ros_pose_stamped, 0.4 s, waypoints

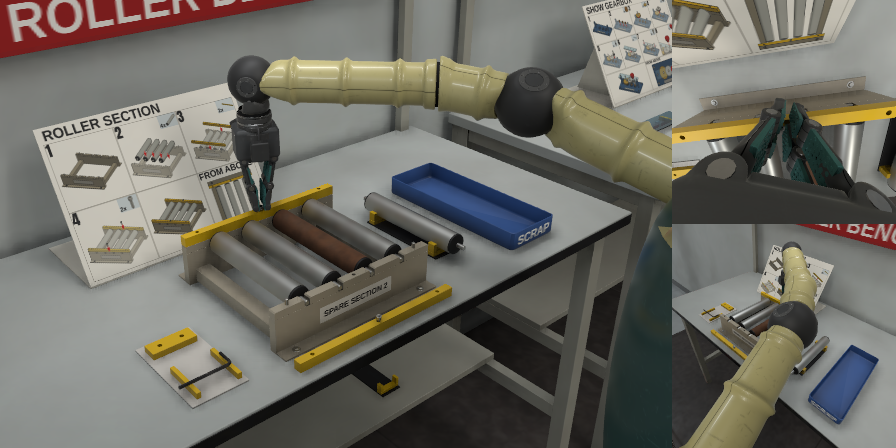R 831 358 117, 0 -1 -100, -21 -98 1, 9. Camera -443 852 783, 78 -41 -47, -46 -89 -1
pose: {position: {x: 0.8309, y: 0.3576, z: 0.1174}, orientation: {x: 0.994, y: -0.106, z: 0.000, w: 0.003}}
gripper: {position: 0.0085}

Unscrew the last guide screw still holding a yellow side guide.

pose: {position: {x: 0.8289, y: 0.3684, z: 0.1172}, orientation: {x: 0.953, y: 0.303, z: -0.001, w: 0.002}}
gripper: {position: 0.0000}
